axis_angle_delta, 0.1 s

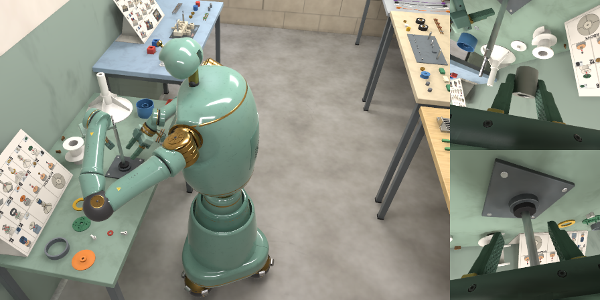R 428 -26 807, 57 42 -70, -59 81 0, 66. L 470 128 1055, 46 -54 -71, 76 65 0, 30. Base. Camera -220 1119 1992, 13 -72 -69, -98 -19 0

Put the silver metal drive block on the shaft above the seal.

right position: 0.5 -2.3 3.2; rotation: 0.59 -0.65 0.48 2.7
left position: -0.3 -2.9 0.4; rotation: 0.00 0.02 1.00 5.3; gripper: 2.0
base: 0.0 0.0 0.0
